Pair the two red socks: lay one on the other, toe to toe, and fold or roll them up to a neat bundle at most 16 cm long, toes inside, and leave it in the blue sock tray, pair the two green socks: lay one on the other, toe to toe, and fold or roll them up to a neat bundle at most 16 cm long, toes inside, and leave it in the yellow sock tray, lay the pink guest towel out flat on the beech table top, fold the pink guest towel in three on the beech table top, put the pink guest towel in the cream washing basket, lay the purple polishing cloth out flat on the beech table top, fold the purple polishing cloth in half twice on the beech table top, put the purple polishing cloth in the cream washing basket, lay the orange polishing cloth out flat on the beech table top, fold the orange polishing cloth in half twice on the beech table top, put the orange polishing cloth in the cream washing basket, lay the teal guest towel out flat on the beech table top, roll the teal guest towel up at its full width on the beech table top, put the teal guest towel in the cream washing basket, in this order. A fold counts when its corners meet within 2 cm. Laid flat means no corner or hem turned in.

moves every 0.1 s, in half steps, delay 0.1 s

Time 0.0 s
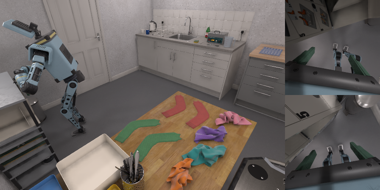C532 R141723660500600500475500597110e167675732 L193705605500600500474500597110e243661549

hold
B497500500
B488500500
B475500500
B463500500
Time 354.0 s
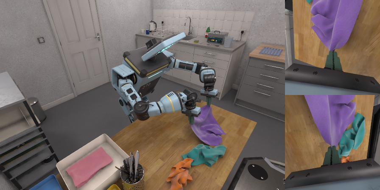C532 R576683441515598487572480434002e494647436 L624683490514598486429520568002e629643573

hold
R500500500500500500500
L500500500
hold
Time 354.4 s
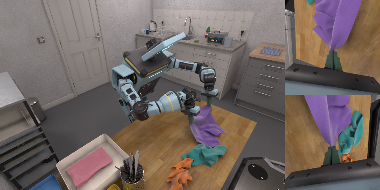C532 R575681441515598486570479431002e493646435 L624682490515598486430520568002e629643572

hold
hold
hold
R502498501 L500496500
R502486501e502492504 L500484500498502499500e497498501
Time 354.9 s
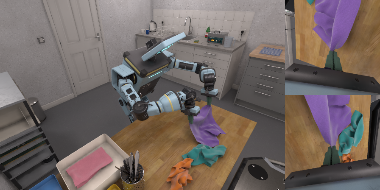C532 R575681441515598486570479431002e493646435 L624682490515598486430520568002e629643572

R503470499498502499500e504486509 L500468500e492494498
R503454499e504476514 L500452500498500499500e489484496
R500444500498500499500e504470514 L501442498e485474494
R498444499e501464514 L501444498499500497500e486468496
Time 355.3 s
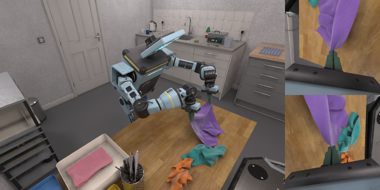C532 R575673441516598485569478431002e494643437 L624674490515598484430522568002e627641572

R500450500e501460514 L500450500e487464499
R500454500498500499500e500460516 L500456500e486462501
R500456500e497460517 L500458500e483462502
R500456500e496456519 L500456500e482460503
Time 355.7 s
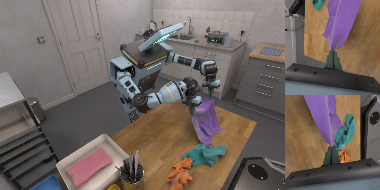C532 R575663441516597484569477432002e494635440 L624664490516597484431522568002e624633571

R500458500e497456521 L500458500e480460502
R500464500e498460524 L499464502e477464503
R500476500502500501500e497466529 L499474502e475468504
Re496474530 L500490500e472476505
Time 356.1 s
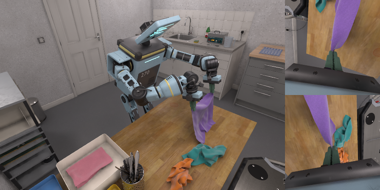C532 R575653441516597484569477432002e494626444 L624654490516597484430522568002e620625572

R499508502502502501500 L500508500502500501500
L500514500
R500508500502500501500
hold
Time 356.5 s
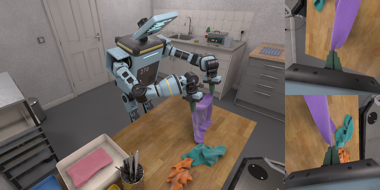C532 R575655441515598486569479431002e493623448 L624656490515598486430520569002e616622572

R500492500
hold
L500498500
hold
hold
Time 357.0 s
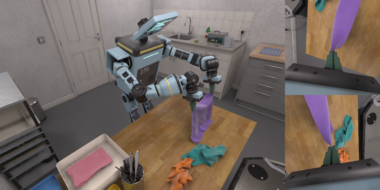C532 R575654441515598486569479431002e493623448 L624655490515598485430521569002e616622572

hold
hold
hold
hold
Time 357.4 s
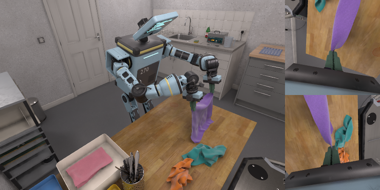C532 R575654441515598486569479431002e493623448 L624655490515598485430521569002e616622572

R500486500495500497500 L503486499495500497500
R499474497491500492500 L503474499491500492500
R499464497488500489500 L504464500490498490500
R500460496488500489500 L504462500490498490500
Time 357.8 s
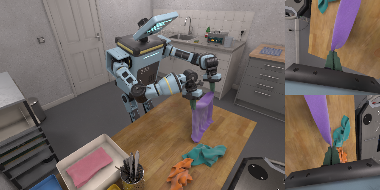C532 R575651440519596481569473432002e492622447 L625651490519596481431527567002e617621573

R501454494488500489500 L507454500488500489500
R501450491490500490500 L508450498488500489500
R502448492490500490500 L508448498488500489500
R501448494488500489500 L507450500491500488500
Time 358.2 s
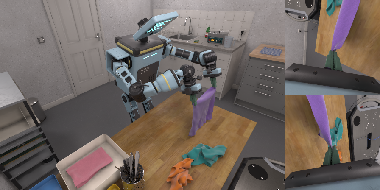C532 R575641439527593474566462435002e490620445 L626641490526593473433538564002e618619576

R501454494488500489500 L506454501491500488500
R502458492488502489500 L506456501488500489500
R501464494488502489500 L504462500488500489500
R498472496490500490500 L504470500490500490500
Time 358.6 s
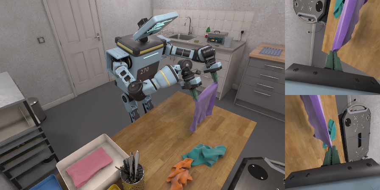C532 R576631438534587466562452438002e489616444 L628632490534588466437548561002e620615577

R498484496492500493500 L502484501
L502494501
hold
hold
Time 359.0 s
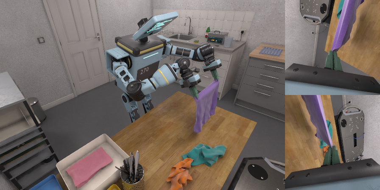C532 R575628437538584462560446441002e487616443 L628629490537585463439552559002e620615578

hold
hold
hold
hold
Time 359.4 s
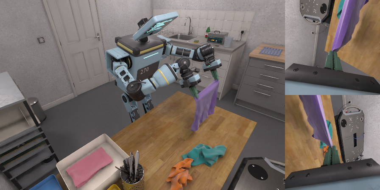C532 R575628437538584462560446441002e487616443 L628629490537585463439552559002e620614578

hold
hold
hold
hold
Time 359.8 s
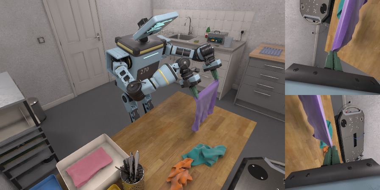C532 R575628437538584462560446441002e487616443 L628629490537585463439552559002e620614578

hold
hold
hold
hold
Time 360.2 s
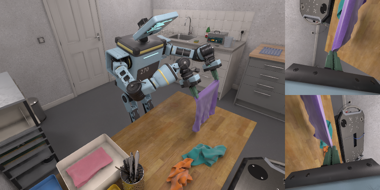C532 R575628437538584462560446441002e487616443 L628629490537585463439552559002e620614578

hold
hold
hold
hold
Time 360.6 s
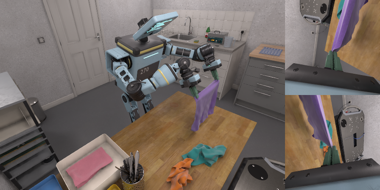C532 R575628437538584462560446441002e487616443 L628629490537585463439552559002e620614578

hold
hold
hold
hold
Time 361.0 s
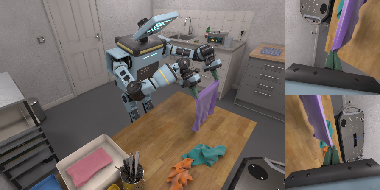C532 R575628437538584462560446441002e487616443 L628629490537585463439552559002e620614578

hold
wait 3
R514516492502500504500 L516518493502498501500
R529534486504500505500 L530538485505498503500
R538552483506500506500 L538556483507500504500
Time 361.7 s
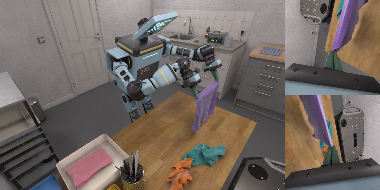C532 R576629437538585463561447440002e488616444 L629629489537585463439552559002e620615578

R536560482504500505500 L535562483504500505500
R528558491504500505500 L527560490504500505500
R516554500504500505500 L513554501506500506500
R497544517504500505500 L494544518507500504500
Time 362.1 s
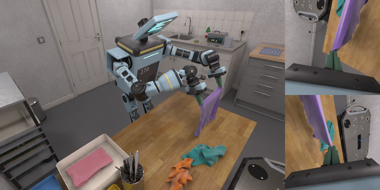C532 R584641434534588466563452438002e493619447 L636642486533588467437547561002e619619577

R478540534506500506500 L477538533507500504500
R461534544506500506500 L460534546506500506500
R448534551506502506500 L449532552506500506500
R445538556506502506500 L443538555506500506500
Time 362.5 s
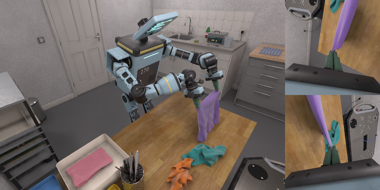C532 R580649440531590470564457437002e491624447 L631650492530591470435542563002e619623581

R444546558505500507500 L439544557506500506500
R445554556505500507500 L441550558506500506500
R446556554506500506500 L444556558506500506500
R444562553508500507500 L444562553506500506500
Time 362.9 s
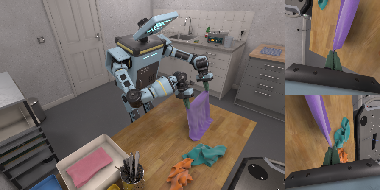C532 R570657450528592472566461435002e483632446 L620658502527592473434538564002e619630590

R443566555508500507500 L444566553506500506500
R442572557506500506500 L443570555506500506500
R444574558506500506500 L445574556506500506500
R445578556506500506500 L446576557505500507500
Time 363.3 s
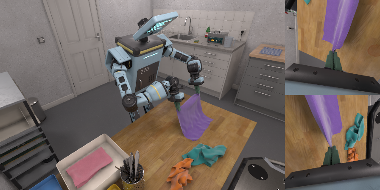C532 R556673464523594477567467433002e475641448 L607673515523595477432533566002e618637599

R446580557506500506500 L446578557506500506500
R445578556505500507500 L445578556506500506500
R445574556505500507500 L443578555506500506500
R442572557506500506500 L442574557506500506500
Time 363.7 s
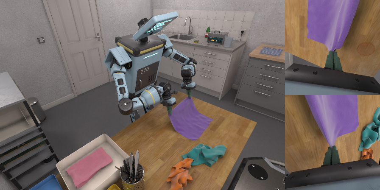C532 R544689476519596481568473432002e466651452 L595690527519596481431527567002e614645608

R441570554506500506500 L445570556506500506500
R443566550506500506500 L447564552506500506500
R450562547506500506500 L450560547506500506500
R453554545506500506500 L455554546506500506500
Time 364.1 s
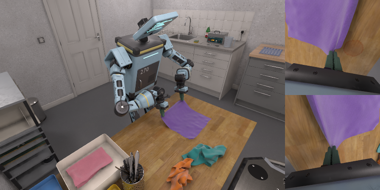C532 R532704487515598485569478431002e458658456 L583705539515598485430521568002e609651616

R457544542506500506500 L460546541506500506500e488510521
R464536535506500506500 L466536536506500506500
R473526523504500505500 L473526526506500506500
R483516513 L485514514
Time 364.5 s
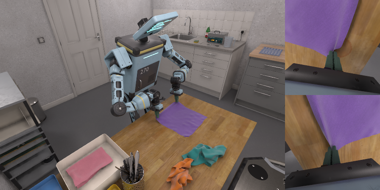C532 R523714496511599489570484431002e452662460 L574715548511599489429516569002e606654620

L495504504
hold
hold
hold
R508482502508500507500e521494491 L507484504506500506500
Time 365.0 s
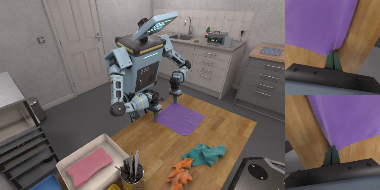C532 R521716498510599490570485430002e451663461 L572717550510599490429514569002e605655621

R517464507512500511500 L514468508512500511500
R523446509511500513500 L521450508512500511500
R521438508510500510500 L522436506510500510500
R518426506508500509500e546478485 L519424504508500509500
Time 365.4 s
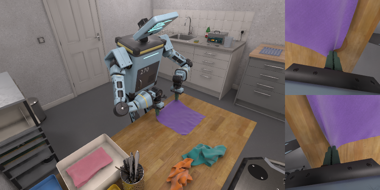C532 R524708499503600497571495430002e457662460 L575708551503600497428504570002e608651621

R513420505508500509500e549458471 L513420501508500509500
R507418504508500509500e548442461 L504420500509500508500
R501418503508500509500e543434458 L499418502509500508500
R495416504509500508500e539422453 L494414506509500508500e527462474
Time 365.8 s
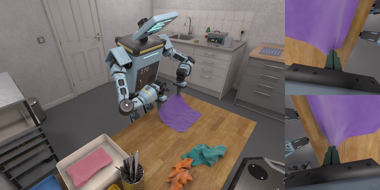C532 R527691500497600503571504430002e467653454 L577691552497600503428495570002e613644619

R489414507509500508500e536412454 L492412509508500509500e536438474
R487410511508500509500e533408459 L491412511508500509500e537424475
R486412513508500509500e530408469 L490412510508500509500e530426476
R488416514508500509500e524410475 L490416510509500508500e525434477
